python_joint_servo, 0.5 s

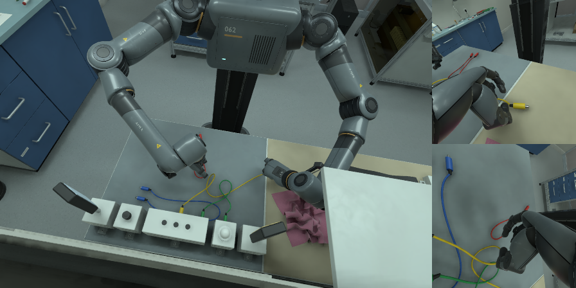R joints 66 57 -76 91 -82 83 4, 487 -109 80, 22 46 -86, -75 -48 -45, 11, tips 17 27 107, 26 66 109, 6 44 75, -13 40 66. L joints 43 49 -53 75 -82 98 89, 436 178 40, -23 22 -95, 58 81 5, 11, tips 17 -27 108, 26 -66 109, 6 -44 75, -13 -40 67. Torso joints 680. Base. Camera 782 -77 793, -51 1 -86, -10 99 7
right.servo_j([1.146, 0.993, -1.332, 1.588, -1.426, 1.446, 0.069])
right.gripper.move(0.011)
right.move_thumb(0.017, 0.027, 0.107)
right.move_index(0.026, 0.066, 0.109)
right.move_middle(0.006, 0.044, 0.075)
right.move_ring(-0.013, 0.040, 0.066)
left.servo_j([0.744, 0.849, -0.921, 1.311, -1.429, 1.706, 1.562])
left.gripper.move(0.011)
left.move_thumb(0.017, -0.027, 0.108)
left.move_index(0.026, -0.066, 0.109)
left.move_middle(0.006, -0.044, 0.075)
left.move_ring(-0.013, -0.040, 0.067)
torso.move(0.680)
base.move(0.000, 0.000, 0.000)

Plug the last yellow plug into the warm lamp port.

right.servo_j([1.146, 0.993, -1.332, 1.588, -1.427, 1.446, 0.068])
right.move_thumb(0.017, 0.026, 0.108)
left.servo_j([0.733, 0.841, -0.966, 1.289, -1.473, 1.716, 1.435])
left.gripper.move(0.010)
left.move_thumb(0.017, -0.027, 0.107)
left.move_index(0.026, -0.065, 0.109)
left.move_middle(0.006, -0.044, 0.074)
